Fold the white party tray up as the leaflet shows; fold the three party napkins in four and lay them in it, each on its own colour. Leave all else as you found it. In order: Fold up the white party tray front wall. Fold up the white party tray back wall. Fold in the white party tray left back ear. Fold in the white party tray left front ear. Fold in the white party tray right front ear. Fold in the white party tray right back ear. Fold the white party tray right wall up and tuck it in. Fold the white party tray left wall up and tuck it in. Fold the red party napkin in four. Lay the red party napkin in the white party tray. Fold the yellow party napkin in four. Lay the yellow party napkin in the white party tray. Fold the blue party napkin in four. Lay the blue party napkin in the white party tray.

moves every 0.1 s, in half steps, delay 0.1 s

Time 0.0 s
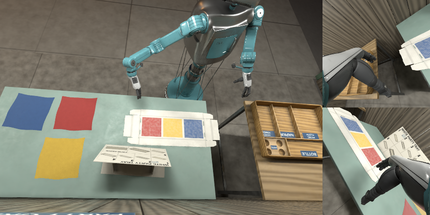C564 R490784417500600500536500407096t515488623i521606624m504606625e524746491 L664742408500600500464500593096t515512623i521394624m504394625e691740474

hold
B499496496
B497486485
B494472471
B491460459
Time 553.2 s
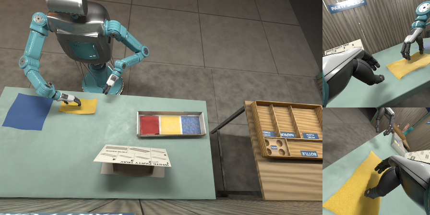C564 R375810397501600500600499498070t515504624i521589626m504589625e306770449 L431796419453578459501546589027t515474624i521432625m504432625e496794516

R500522498
hold
hold
hold
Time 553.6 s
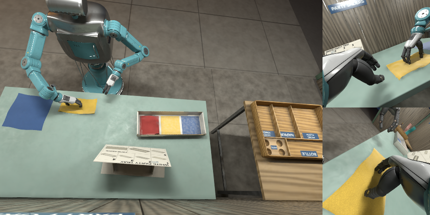C564 R376815396500600499600500499070t515504624i521589626m504589625e308772449 L431796419453578459501546589027t515474624i521432625m504432625e496794516

R498502504500506500500m500501500
R498504508500512500500
R500504512500518500500
R502502514500524500500t501501500m501501500
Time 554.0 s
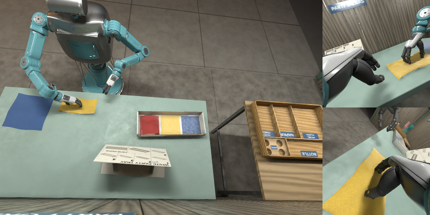C564 R376815397500600499600499494070t514504624i521589626m504589625e306773450 L431796419453578459501546589027t515474624i521432625m504432625e496794516

R502502516502528500500e472508514
R502502516502528500500e472506512
R502502516500528500500m500500501
R502502516500528498500
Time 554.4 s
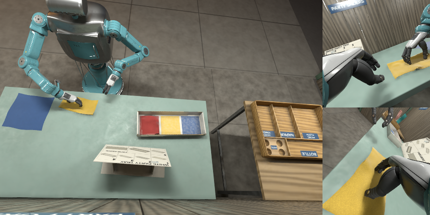C564 R376815400500600499597500475070t515504624i521589626m505590625e301774452 L431796419453578459501546589027t515474624i521432625m504432625e496794516

R504502516500528498500m500499501
R506502516502526500500t501500500
R506504514502526500500
R504504514500528500500m500499500
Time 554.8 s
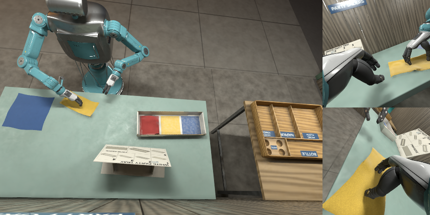C564 R377815403501600499590499457070t515504624i521589626m504590626e298776455 L431796419453578459501546589027t515474624i521432625m504432625e496794516

R506504516500528500500
R508504514502526500500
R508504514502526500500
R508504512500528500500m500499500
